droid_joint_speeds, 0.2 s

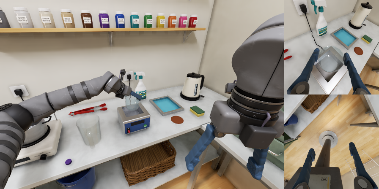R joints 111 33 -74 124 -104 127 -138, 327 -94 313, 0 0 -100, 17 -98 0, 124. L joints 84 53 -77 95 -140 65 -160, 741 288 216, 75 -13 -65, -17 -98 0, 88. Camera 107 27 594, 84 26 -48, 30 -95 0

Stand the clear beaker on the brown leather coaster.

[0.00, 0.00, 0.00, 0.00, 0.00, 0.00, 0.00, 0.00, 0.01, -0.08, -0.01, -0.02, -0.05, 0.03, 0.05, 0.36]
